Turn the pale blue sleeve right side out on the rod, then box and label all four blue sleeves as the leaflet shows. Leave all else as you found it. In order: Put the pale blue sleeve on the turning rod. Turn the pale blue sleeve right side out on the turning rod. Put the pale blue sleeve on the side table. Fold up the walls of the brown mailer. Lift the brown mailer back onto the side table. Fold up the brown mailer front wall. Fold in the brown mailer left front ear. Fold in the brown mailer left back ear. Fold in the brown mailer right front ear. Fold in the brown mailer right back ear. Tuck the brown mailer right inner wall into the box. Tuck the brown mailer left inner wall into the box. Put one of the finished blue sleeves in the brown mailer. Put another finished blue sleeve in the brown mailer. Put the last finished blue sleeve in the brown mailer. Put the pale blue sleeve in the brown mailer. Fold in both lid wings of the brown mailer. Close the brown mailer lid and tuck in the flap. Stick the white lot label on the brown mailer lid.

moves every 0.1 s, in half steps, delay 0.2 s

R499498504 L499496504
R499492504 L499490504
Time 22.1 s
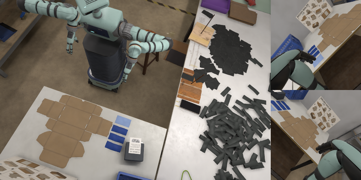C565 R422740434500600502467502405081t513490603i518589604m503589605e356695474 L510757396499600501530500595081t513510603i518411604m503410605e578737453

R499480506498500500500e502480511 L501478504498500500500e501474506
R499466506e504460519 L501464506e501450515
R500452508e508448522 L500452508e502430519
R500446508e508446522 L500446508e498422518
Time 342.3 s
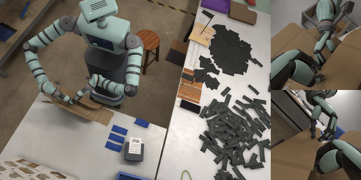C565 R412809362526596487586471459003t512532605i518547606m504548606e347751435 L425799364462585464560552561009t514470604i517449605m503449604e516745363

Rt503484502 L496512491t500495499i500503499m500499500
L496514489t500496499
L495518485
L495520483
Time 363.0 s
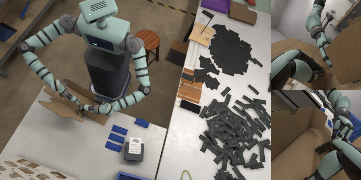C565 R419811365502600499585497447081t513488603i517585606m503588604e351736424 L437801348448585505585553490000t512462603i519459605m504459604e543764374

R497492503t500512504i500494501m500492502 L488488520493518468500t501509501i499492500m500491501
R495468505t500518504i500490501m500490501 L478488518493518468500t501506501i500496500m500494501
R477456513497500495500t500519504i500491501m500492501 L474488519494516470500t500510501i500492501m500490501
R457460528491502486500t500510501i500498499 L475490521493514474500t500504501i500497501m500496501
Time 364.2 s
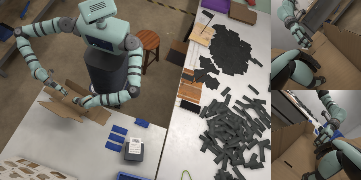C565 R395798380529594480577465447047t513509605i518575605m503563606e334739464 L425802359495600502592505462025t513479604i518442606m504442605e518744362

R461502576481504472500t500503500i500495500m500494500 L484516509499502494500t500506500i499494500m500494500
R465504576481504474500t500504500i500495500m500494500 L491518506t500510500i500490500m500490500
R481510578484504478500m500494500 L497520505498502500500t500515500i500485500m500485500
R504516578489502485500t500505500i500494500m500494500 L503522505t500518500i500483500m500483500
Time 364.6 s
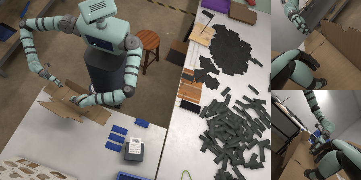C565 R387797395547582467566443451031t513516605i518566606m503552606e335745486 L421806361500600501592500460034t512484605i517437606m504437606e511745363

R530522578494502491500t500505500i500494500m500494500 L505514503500500500500t500518499i500485499m500483499
R549526570t500506500i500494500m500494500 Li500491500
R553526538t500506500i500494500m500496499 Li500494499m500490500
R555520501t500506500i500494500 L500500502m500493500
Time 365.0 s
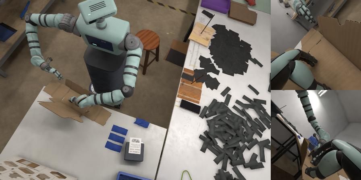C565 R390801412553575460559433454017t513522605i518559606m503544606e339748500 L421809361500600501591500459075t512505604i518417605m504419605e511747364

R557516481t500506500i500494500 Lm500495500
R554512479t500506500i500494500 Lm500496500
R533506487t500506500i500494500
Rt500506499i500493499
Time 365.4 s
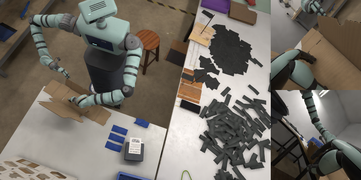C565 R402806412554574460559433454005t513529605i518552606m503541605e341756497 L421810361500600501591500459081t512509604i518413605m504411605e511747364

Rt500506499i500493499
Rt500503499i500498499 Lm499499500
Rt500508497i499496498m501498499
Rt501513495i499492497m501496498 L502506500m499500500
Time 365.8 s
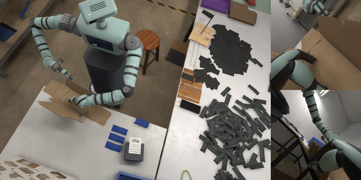C565 R405807411554574460559433454000t513535604i518544605m503541605e341756496 L421810362500600501591500459081t512509604i518413605m504410605e511747364

Rt501515494i499490496m501495497 L502510500
L504512501m500501500
Rt502513494m500496498 L502514500
L502514500t501500500m500502501
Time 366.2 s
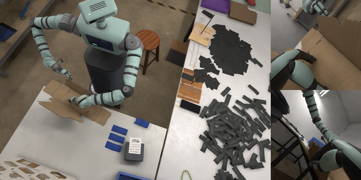C565 R405807411554574460559433454000t513538603i518544605m504541605e341756496 L421810362499600501591501459081t512509604i518413605m503410604e511748364

L502516500m500502502
Lm500503502
L504516501t501498501m500503503
hold
Lt501497501
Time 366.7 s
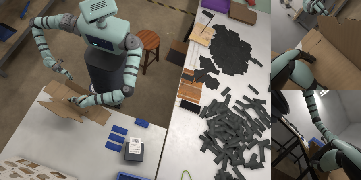C565 R405807411554574460559433454000t513538603i518544605m504540605e341756496 L421810362498600501591502459081t512510603i518413605m504411604e511748364

L504516501m500504503
hold
hold
Lm499505502
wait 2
R487496485 Lt501497500m499506502
R473494472
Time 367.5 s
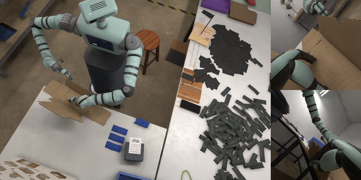C565 R405807411554574460559433454000t513538603i518544605m504540605e341756496 L421810362497600501591503459081t513509604i518413605m503411605e511748364

R470494467
R473494466 Lt501496501
R473492462 Lm500507503
R476490460 Lt501495501
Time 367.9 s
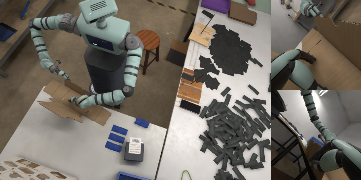C565 R399806405554574460559433455000t513538603i518544605m504540605e339756491 L421810362498600501591502459081t513509603i518413605m503411605e511748364

R480492459
R484492460 L504518501t501494501m500508502
R492492460 Lt501496500
R500492459
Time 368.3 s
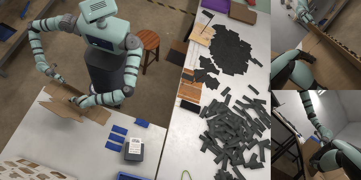C565 R394805397554574460559433455000t513538603i518544605m504540604e338757484 L421810362497600501591503459081t513508603i518413605m504411605e511748364

R510490461 Lm499509502
R520490465
R528488473 Lt501496501m499509502
R535488481 Lm500510502
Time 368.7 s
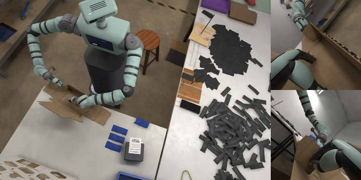C565 R395803388554574460559433454000t513538603i518544605m504539604e339759477 L421810362498600501591502459081t513508603i518413605m503411605e511748364

R541492490
R542496497
R527496500
R511498498
